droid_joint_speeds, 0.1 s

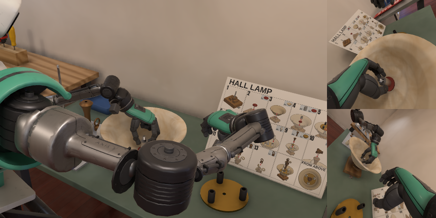R joints 84 79 -85 86 147 -60 -98, 520 -331 946, 31 30 -90, 15 92 35, 50, tips 15 14 125, 21 79 125, 5 79 125, -13 80 121, -27 81 110. L joints 46 14 -52 99 32 -73 14, 493 -71 836, 0 -2 -100, -73 68 -1, 23, tips 14 -25 125, 24 -63 126, 6 -63 125, -10 -42 56, -22 -42 51. Torso joints 237. Base. Camera -200 -813 1504, 64 61 -47, 69 -72 1

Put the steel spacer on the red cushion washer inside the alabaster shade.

[0.09, -0.51, -0.26, -0.17, -1.05, 0.46, 1.23, 0.48, 0.000, 0.000, 0.000, 0.000, 0.000, 0.000, 0.000, 0.000, 0.000, 0.000, 0.000, 0.000, 0.000, 0.000, 0.000, 0.10, 0.06, 0.11, 0.25, 0.13, -0.18, -0.04, 0.70, 0.005, 0.035, -0.005, 0.000, -0.051, -0.007, 0.000, -0.038, -0.001, 0.000, 0.001, 0.016, -0.002, 0.010, 0.016, 0.000, 0.000, 0.000, 0.00]
